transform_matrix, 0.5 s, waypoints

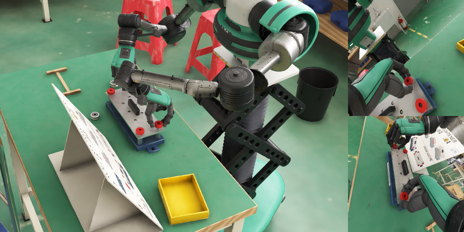R 434 -117 81, 0 0 -100, 58 82 0, 19, tips 14 29 125, 24 62 126, 7 63 125, -10 40 65, -21 39 58. L 431 119 82, 0 0 -100, 99 -14 0, 22, tips 15 -24 124, 24 -61 125, 7 -61 125, -10 -40 66, -21 -39 59. Base. Camera 997 1161 1053, -40 -67 -62, -88 48 5
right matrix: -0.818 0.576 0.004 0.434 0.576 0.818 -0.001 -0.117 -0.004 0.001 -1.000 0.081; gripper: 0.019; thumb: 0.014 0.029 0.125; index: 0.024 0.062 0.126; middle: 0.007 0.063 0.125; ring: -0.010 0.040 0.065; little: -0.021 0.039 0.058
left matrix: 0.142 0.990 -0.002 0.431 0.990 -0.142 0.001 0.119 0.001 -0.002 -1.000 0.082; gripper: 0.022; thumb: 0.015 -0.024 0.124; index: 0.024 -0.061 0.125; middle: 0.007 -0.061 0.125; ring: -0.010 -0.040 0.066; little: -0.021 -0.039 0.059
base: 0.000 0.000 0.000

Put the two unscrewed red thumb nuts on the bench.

right matrix: -0.899 0.439 0.004 0.434 0.439 0.899 -0.001 -0.116 -0.004 0.001 -1.000 0.084; gripper: 0.004; thumb: 0.016 0.046 0.120; index: 0.022 0.052 0.123; middle: 0.006 0.057 0.123; ring: -0.010 0.040 0.059; little: -0.021 0.040 0.054
left matrix: -0.017 1.000 -0.002 0.431 1.000 0.017 0.002 0.118 0.002 -0.002 -1.000 0.085; gripper: 0.004; thumb: 0.016 -0.040 0.121; index: 0.023 -0.053 0.123; middle: 0.005 -0.054 0.122; ring: -0.010 -0.040 0.062; little: -0.020 -0.039 0.056
base: 0.000 0.000 0.001
